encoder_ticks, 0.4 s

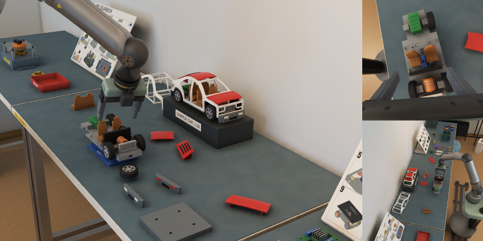R joints 28 28 -8 101 26 71 -129, 458 -191 146, -2 46 -89, 98 -15 -10, 89. Torso joints 525. Base. Camera -83 -1351 671, 50 77 -39, 84 -54 0
2372,2371,1957,3199,2345,2855,582,89,525,0,0,2048

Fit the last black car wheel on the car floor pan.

2336,2447,1858,3118,2365,2957,932,68,525,0,0,2048
